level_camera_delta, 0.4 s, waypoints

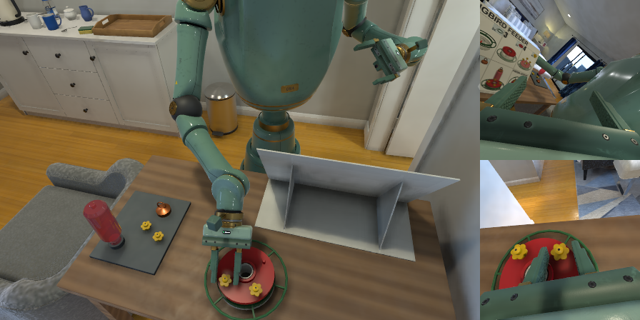R -71 656 296, -10 64 -76, -99 -1 11, 40. L 363 409 825, -86 -8 -51, -38 -57 73, 110. Base. Camera 715, -4 69 72, 100 6 0

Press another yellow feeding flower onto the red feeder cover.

R500484504500500500501 L500500500 B500500500
